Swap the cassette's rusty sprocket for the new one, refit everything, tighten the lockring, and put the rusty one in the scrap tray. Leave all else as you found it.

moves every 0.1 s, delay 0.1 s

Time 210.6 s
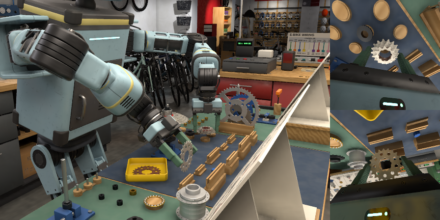C515 R515595459567564463549499587087e442519425 L539608553500600500600500501074e535528626

R499494500503502501500
R498493501504503502500
R499491501505504502500
R499490501506504502500
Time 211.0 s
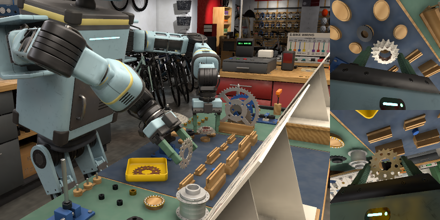C515 R514592459564568464553496585087e441516424 L539608553500600500600500501074e535528626

R499489502507504502500
R498488503507505503500
R497488504508505504500
R497487505508506504500
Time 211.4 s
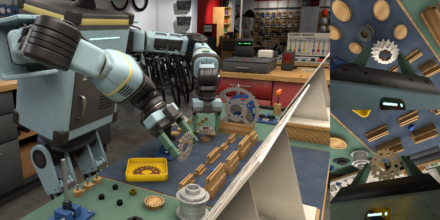C515 R514588460559573466558490581087e439514423 L539608553500600500600500501074e535528626

R497485505509506503500
R496486506510506503500
R495486507511507504500
R495486507511508505500
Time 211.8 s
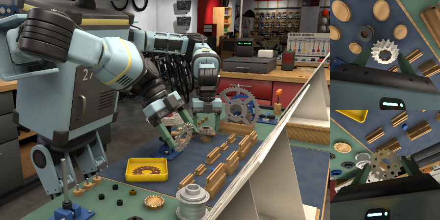C515 R512582463553580472566482573087e437510422 L539608553500600500600500501074e535528626

R496485509511508505500e497489500
R495485511512508505500
R494486513512508505500
R494487515512508505500
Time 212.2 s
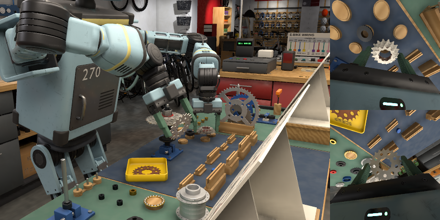C515 R510575467543588481576475560087e436506422 L540608553500600500600500501074e535528626

R495485517513509505500
R496485520513509505500
R495486521513509505500
R494486523513509505500
